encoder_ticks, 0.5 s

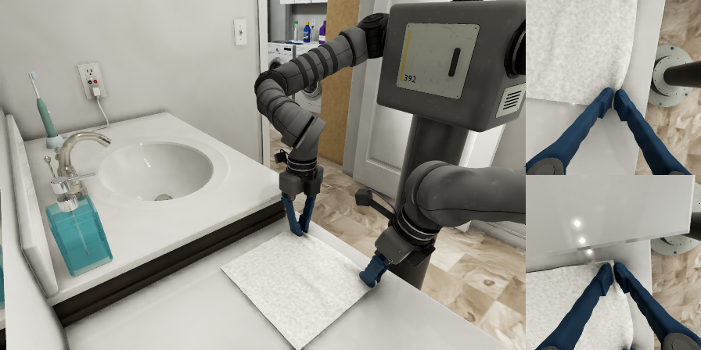R joints 69 17 -86 92 -144 107 123, 495 -2 823, 0 0 -100, -99 -12 -1, 3. L joints 66 57 -86 111 -118 74 -53, 470 199 826, 4 -34 -94, -99 -12 0, 2. Camera 873 480 1301, -44 -76 -47, -86 51 -3
2834,2237,1074,3091,404,3270,3451,3,2802,2696,1074,3306,708,2893,1450,2

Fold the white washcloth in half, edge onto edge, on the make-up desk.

2882,2228,1086,3072,431,3302,3427,0,2850,2689,1088,3291,733,2943,1417,0
